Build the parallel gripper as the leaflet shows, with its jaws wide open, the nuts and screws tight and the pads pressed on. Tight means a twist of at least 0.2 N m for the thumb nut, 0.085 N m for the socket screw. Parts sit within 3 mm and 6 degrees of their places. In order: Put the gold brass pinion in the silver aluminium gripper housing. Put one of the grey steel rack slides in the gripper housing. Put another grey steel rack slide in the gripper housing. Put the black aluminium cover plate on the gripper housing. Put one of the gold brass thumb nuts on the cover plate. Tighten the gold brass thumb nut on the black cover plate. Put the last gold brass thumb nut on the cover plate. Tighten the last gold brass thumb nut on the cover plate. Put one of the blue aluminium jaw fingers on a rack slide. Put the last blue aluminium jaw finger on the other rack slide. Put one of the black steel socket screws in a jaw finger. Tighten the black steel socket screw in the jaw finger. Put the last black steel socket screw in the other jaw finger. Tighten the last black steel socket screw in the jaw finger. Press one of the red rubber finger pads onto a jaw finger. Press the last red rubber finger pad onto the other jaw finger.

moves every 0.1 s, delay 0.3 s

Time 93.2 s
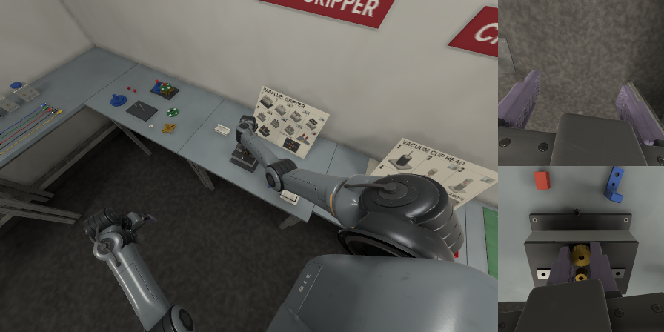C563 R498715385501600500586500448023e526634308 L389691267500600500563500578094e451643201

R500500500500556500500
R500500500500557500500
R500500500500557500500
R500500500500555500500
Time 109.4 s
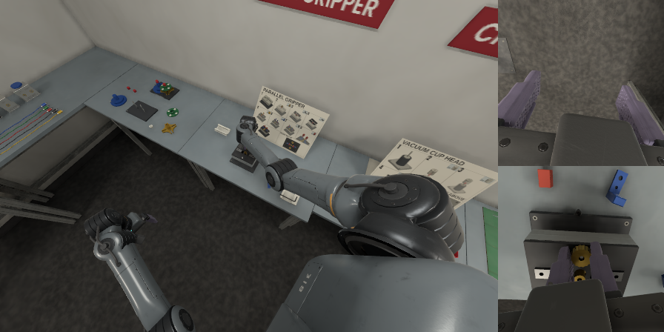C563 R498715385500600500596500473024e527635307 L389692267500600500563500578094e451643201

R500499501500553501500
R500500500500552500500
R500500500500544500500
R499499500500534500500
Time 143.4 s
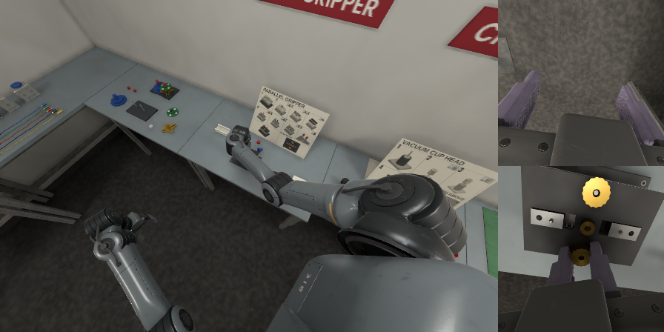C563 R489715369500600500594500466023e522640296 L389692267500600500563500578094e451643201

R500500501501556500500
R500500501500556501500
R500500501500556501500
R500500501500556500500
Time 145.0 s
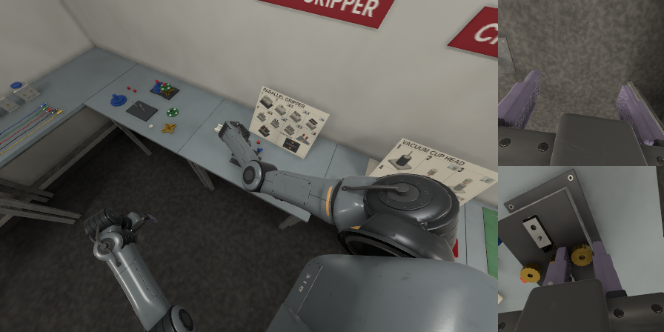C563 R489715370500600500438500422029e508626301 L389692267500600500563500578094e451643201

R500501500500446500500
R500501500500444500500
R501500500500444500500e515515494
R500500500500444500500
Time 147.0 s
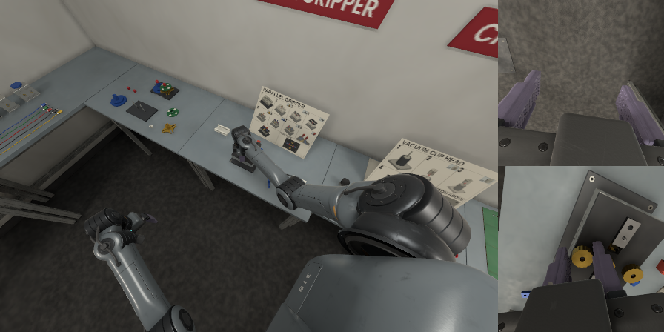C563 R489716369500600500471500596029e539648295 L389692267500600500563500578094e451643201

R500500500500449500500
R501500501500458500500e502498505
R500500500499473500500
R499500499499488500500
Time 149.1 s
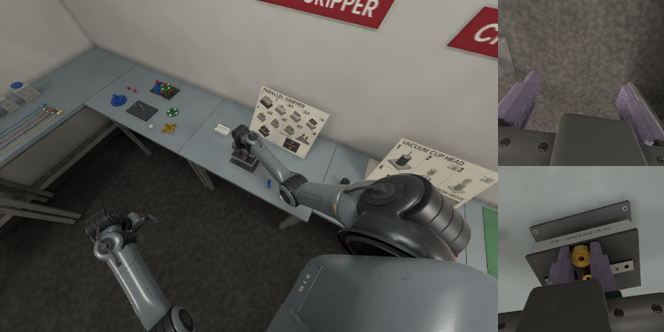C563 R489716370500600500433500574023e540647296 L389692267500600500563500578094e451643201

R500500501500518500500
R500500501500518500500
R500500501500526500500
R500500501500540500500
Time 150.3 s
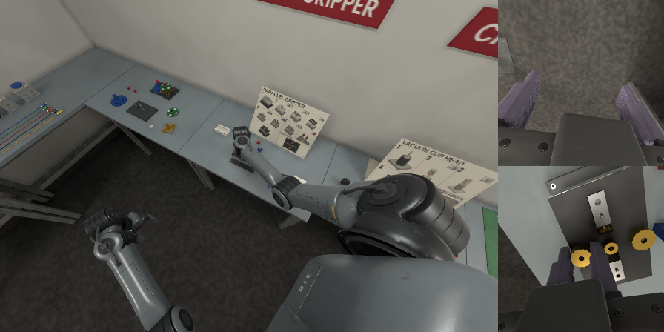C563 R490716370500600500575500566023e532645295 L389692267500600500563500578094e451643201

R500500501501530500500
R500500501501530500500
R500500501500531500500
R500500501500531501500
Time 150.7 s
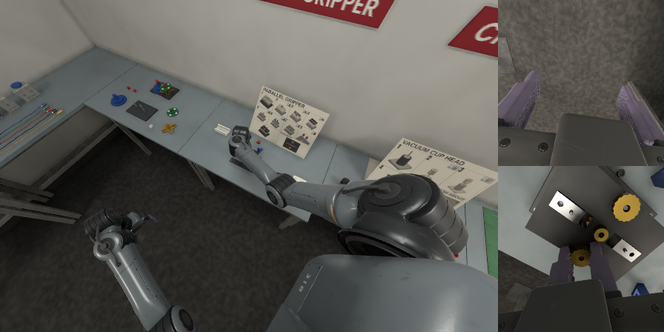C563 R490716370500600500598500521023e527642296 L389691267500600500563500578094e451643201

R500500501500530501500
R500500500500531500500
R500500500500495500500
hold
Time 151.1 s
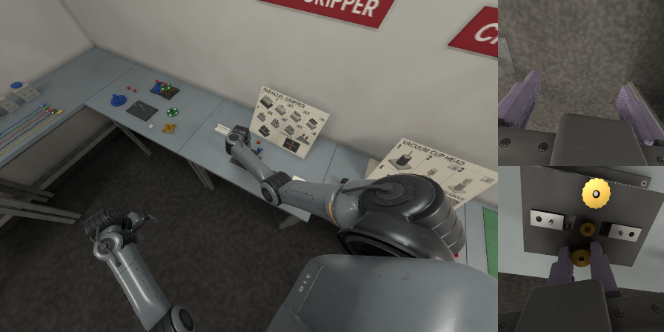C563 R490716370500600500597500475024e522639296 L389692267500600500563500578094e451643201

hold
hold
hold
R500500499500513500500
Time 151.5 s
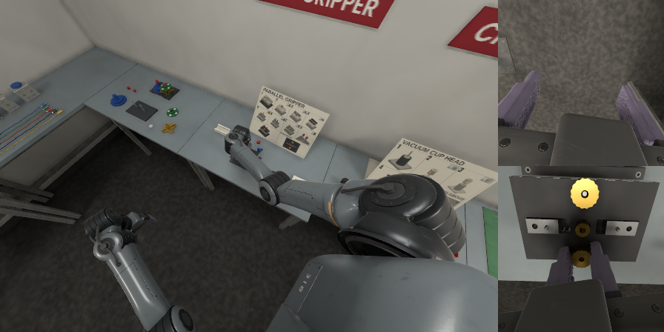C563 R490716370499600500596501473024e522640296 L389692267500600500563500578094e451643201

R499499499500528500500
R499499499500541500500
R499499500500549500500
R499499500500552500500
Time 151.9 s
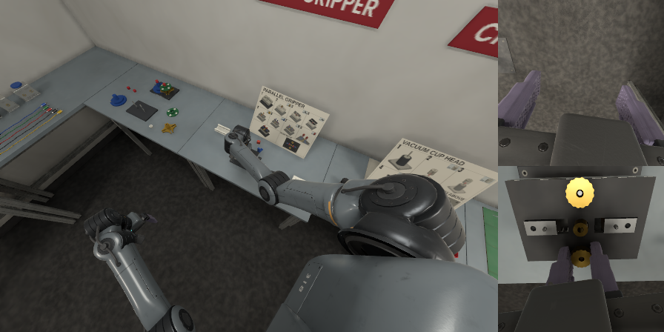C563 R490716370500600500585500448024e520638297 L389692267500600500563500578094e451643201

R500499501500553500500
R499499500500545500500
R499499500500534500500
R500499500500519500500
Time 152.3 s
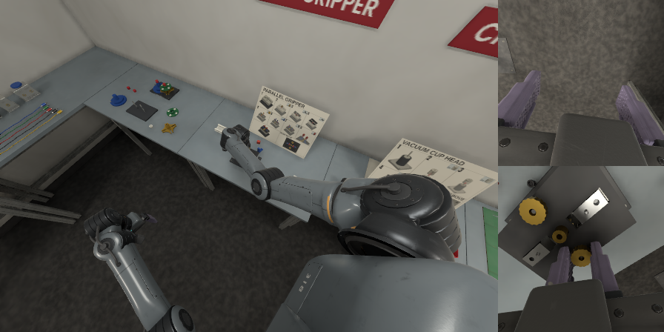C563 R490715369500600500533500405024e513632299 L389692267500600500563500578094e451643201

R500499500500507500500
hold
hold
hold
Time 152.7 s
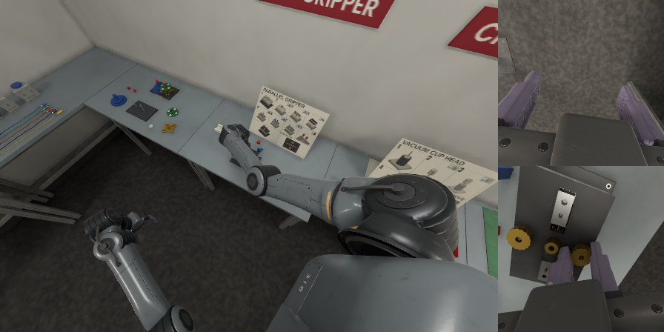C563 R489715369500600500500500400024e511630299 L389692267500600500563500578094e451643201

hold
hold
hold
hold
R500499500500500500510
R500499500500500500505
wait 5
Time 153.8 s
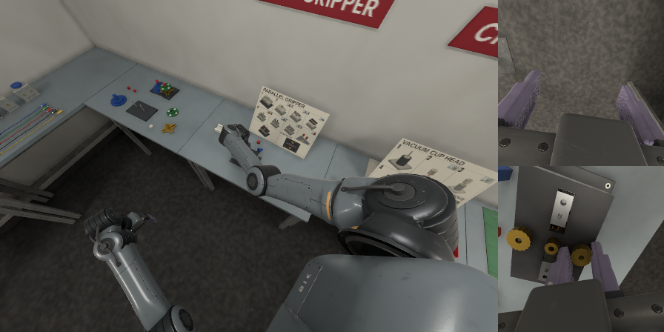C563 R489715369500600500500500400029e511630299 L389692267500600500563500578094e451643201

hold
hold
hold
R500501500
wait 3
R500498500 L500498500
R500491500e501494498 L500491500e500491500
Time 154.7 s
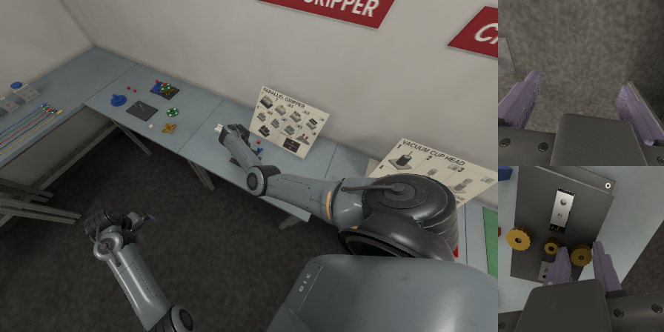C563 R489715369500600500500500400029e511630299 L389692267500600500563500578094e451643201

R500483500e501485498 L500483500e500483500
R500477501e500480499 L499477501e500479500
R500476500e499480499 L500476500e500480500
R500478500e499480499 L500478500e500480500
R500482500e500480500 L500482500e500480500
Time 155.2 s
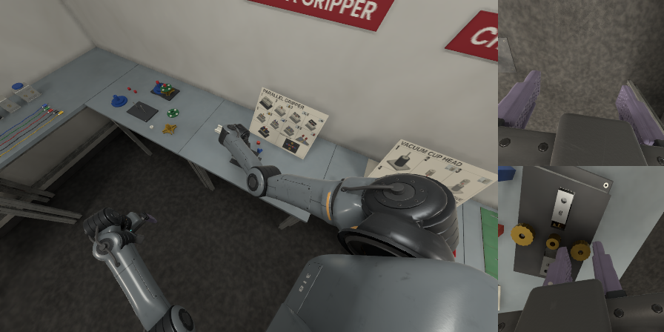C563 R491706369500600500500500400029e513620298 L391682267500600500563500577094e453633201

R500488500e501482500 L500488500e500481499
Re501490499
hold
hold
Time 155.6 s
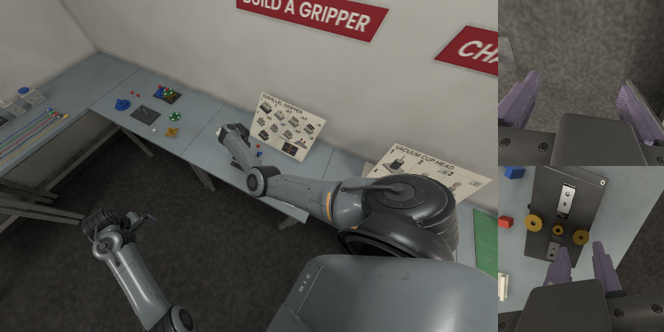C564 R488708369500600500501500400029e510623299 L388684266500600500563500578094e450635201

hold
L500499500
R504501497500495500507
R514506489500484500500
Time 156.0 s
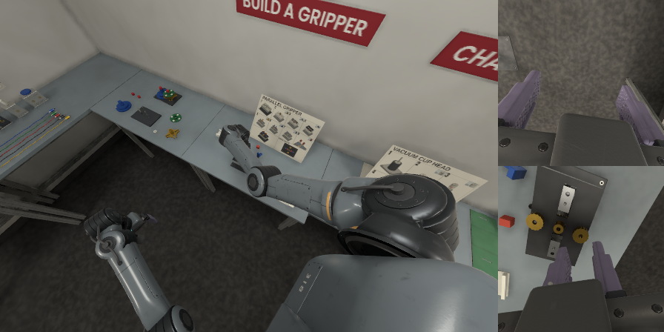C564 R491711369500600500499500400029e512626298 L389687267500600500564500577094e450638201

R525513480500472500500
R536519471500460500500
R543521467500453500500
R545522464500450500500
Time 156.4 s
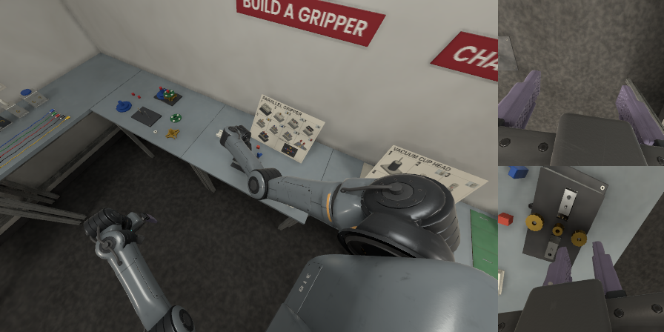C564 R495713365500600500516500401029e516632292 L389687267500600500564500577094e451638201

R544522465500449500500
R544522465500450500500
R540520469500455500500
R530515476500465500500
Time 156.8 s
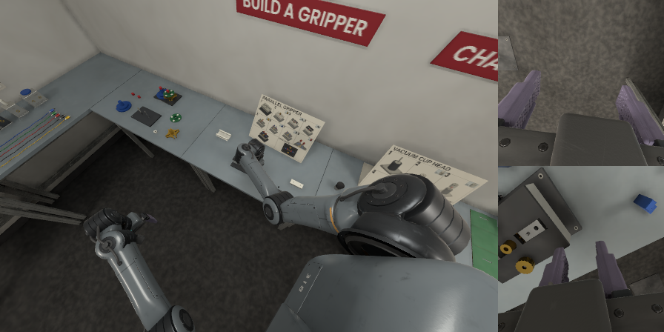C564 R516723349500600500583500444036e534647273 L389687267500600500564500577094e451638201

R519509485500478500500
R508504494500490500500
hold
hold
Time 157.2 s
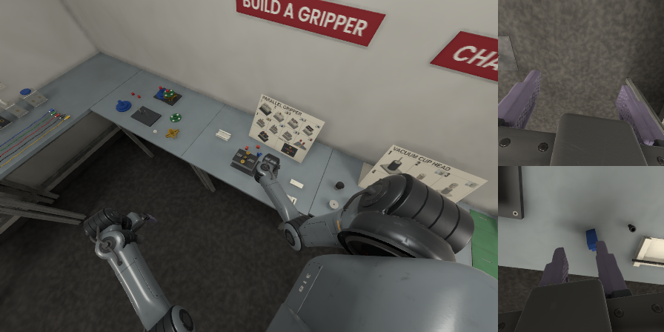C564 R528729338500600500600500492036e546651258 L390687267500600500564500577094e450638201

hold
R501507500
R501514500
R501517499
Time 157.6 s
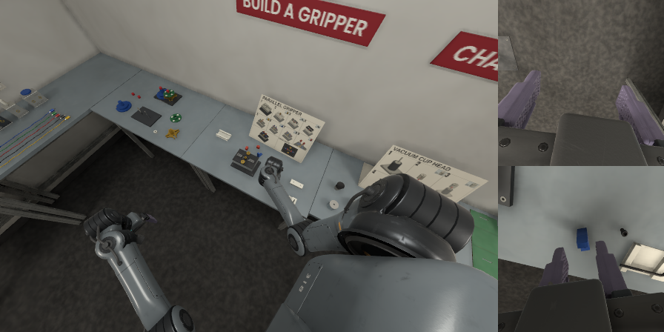C564 R530730337500600500600500497036e546651257 L389687267500600500564500577094e451638201

R501517500
R501515500
R499511500
R499506500
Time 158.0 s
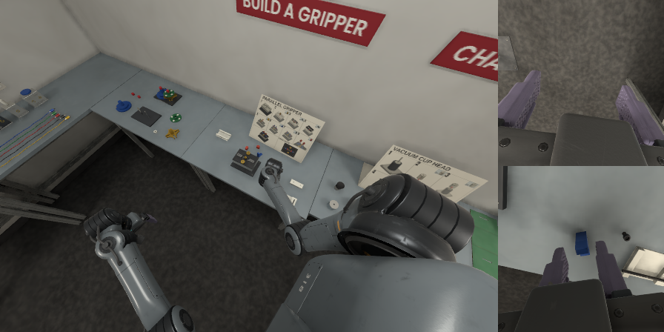C564 R530736337500600500600500497036e543651258 L389687267500600500564500577094e451638201

hold
hold
R500500500500500500464
hold
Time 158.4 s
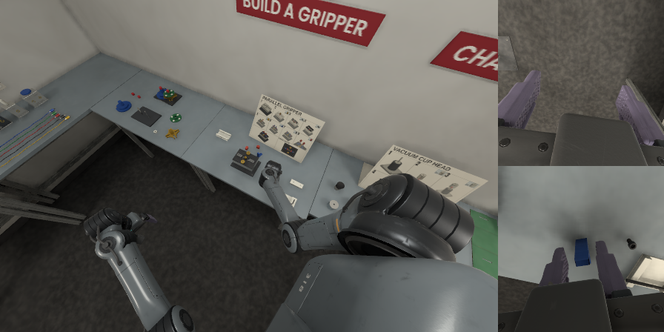C564 R530740337500600500600500497036e541650258 L390687267500600500564500577094e451638201

hold
hold
hold
hold
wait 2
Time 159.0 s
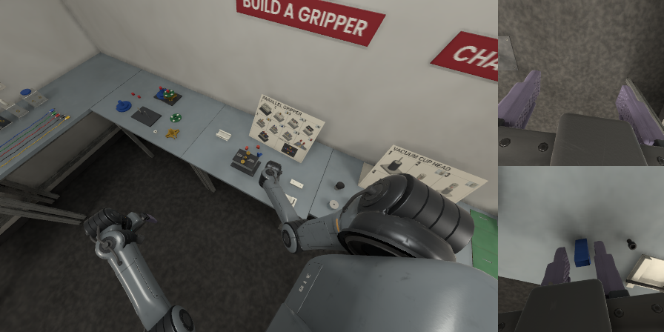C564 R530740337500600500600500497016e541650258 L389687267500600500564500577094e451638201

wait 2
R496490505500496500500
R491479512500491500500
R482472522500483500500
R474469530500475500500
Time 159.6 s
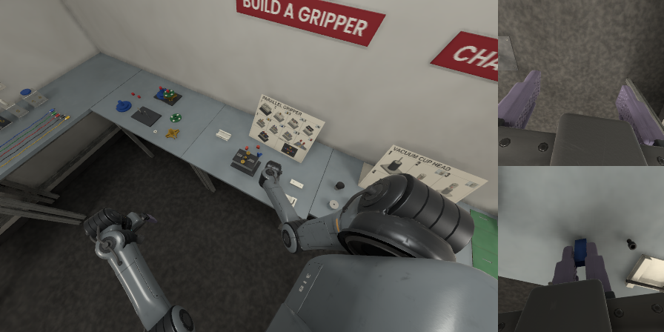C564 R530739337500600500600500498015e542651259 L389687267500600500564500577094e451638201

R470467534500472500500
R470468535499471500500
R469470536499470501500
R468474538500469501500
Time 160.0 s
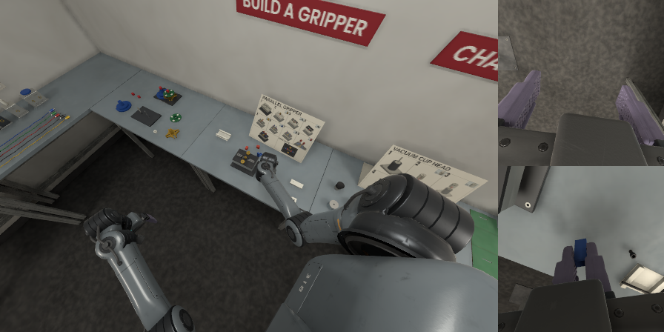C564 R519725350500600501595499532015e547651270 L389687267500600500564500577094e451638201

R466482539500468500500
R467489538500469500500
R476498528501477501500
R487506515501487501500
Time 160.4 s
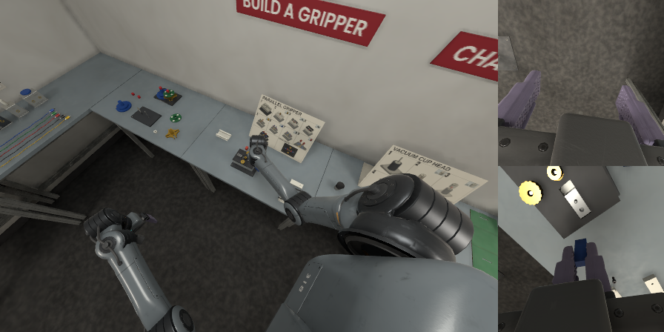C564 R505714367501600499569500572015e542646288 L390687267500600500564500577094e451638201

R495507505500495501500
hold
hold
hold
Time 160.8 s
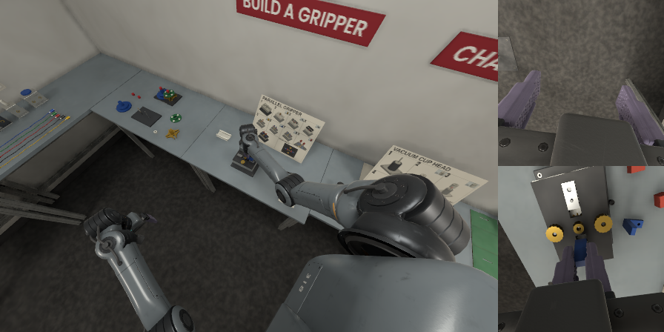C564 R498715375500600500550500587015e537641297 L390687267500600500564500577094e451638201

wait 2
R501500499
R503501498
R505501497
R505501497
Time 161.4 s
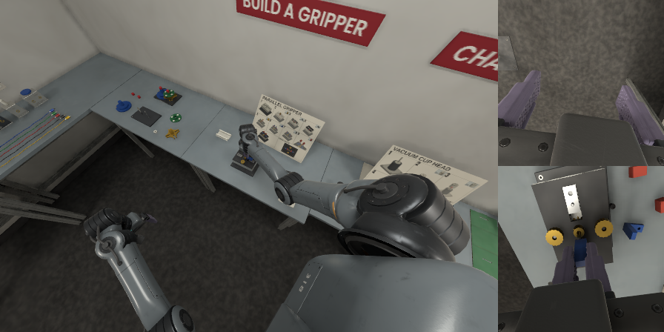C564 R498715375499600500550501586015e537641296 L389687267500600500564500577094e451638201

R504501498
R503501499
R501502500
R500502500
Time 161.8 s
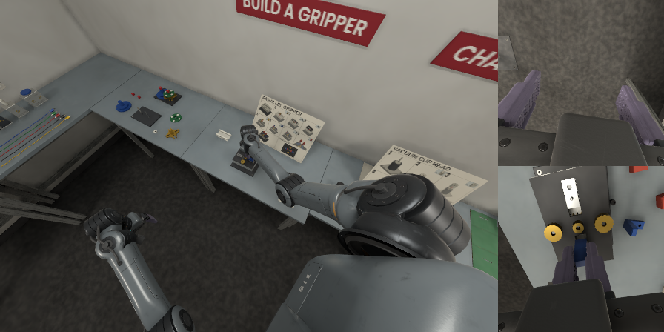C564 R500715374499600500550501586015e538642295 L390687267500600500564500577094e451638201

R500502500
R500503500
R500503500
R500503500
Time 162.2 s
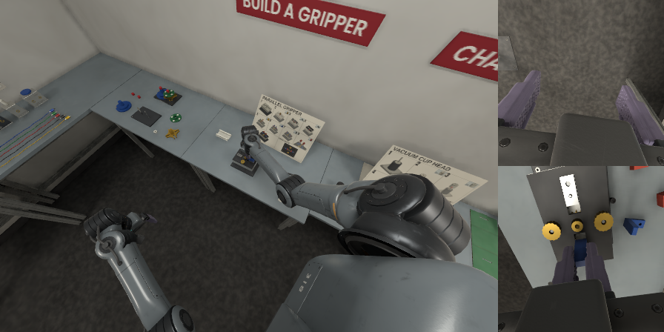C564 R500716374499600500550500586015e538642295 L389687267500600500564500577094e451638201

R500503500
hold
hold
R500501500501500500511
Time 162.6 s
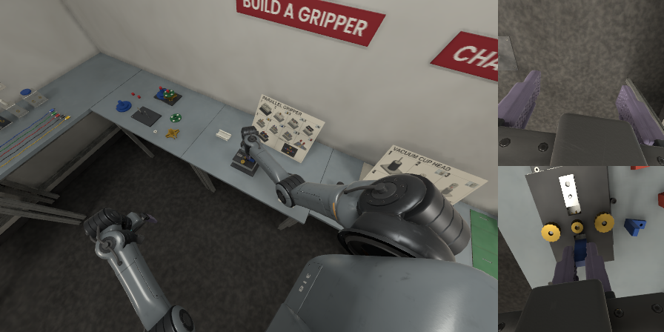C564 R500718374499600500550501586015e538642295 L390687267500600500564500577094e451638201

hold
hold
hold
R500499500
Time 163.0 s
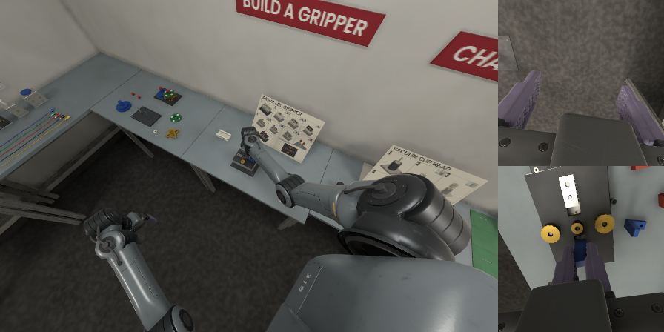C564 R500718374500600500550500586015e538642295 L390687267500600500564500577094e451638201

R500491500
R500483500
R500480500
R500482500
